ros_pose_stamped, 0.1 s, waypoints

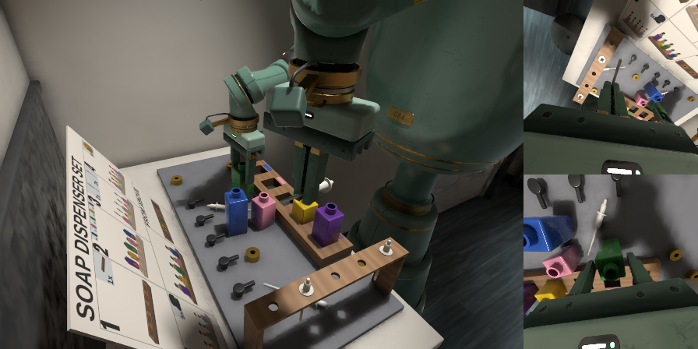R 416 -190 98, 0 0 -100, 10 -99 0, 56. L 489 141 282, 0 1 -100, 34 -94 -1, 3. Base. Camera 687 368 493, -42 -73 -54, -88 48 4
right_pose: {position: {x: 0.4159, y: -0.1895, z: 0.0984}, orientation: {x: 0.999, y: 0.051, z: 0.002, w: 0.002}}
right_gripper: {position: 0.0563}
left_pose: {position: {x: 0.4889, y: 0.1408, z: 0.2817}, orientation: {x: -0.985, y: -0.174, z: 0.000, w: 0.003}}
left_gripper: {position: 0.0029}
base: {forward: 0.0000, left: 0.0000, turn_left: 0.000}

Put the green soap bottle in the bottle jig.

right_pose: {position: {x: 0.4158, y: -0.1897, z: 0.0983}, orientation: {x: 0.999, y: 0.051, z: 0.002, w: 0.002}}
right_gripper: {position: 0.0163}
left_pose: {position: {x: 0.4892, y: 0.1403, z: 0.2821}, orientation: {x: -0.985, y: -0.173, z: 0.000, w: 0.003}}
left_gripper: {position: 0.0004}
base: {forward: 0.0004, left: 0.0004, turn_left: -0.001}
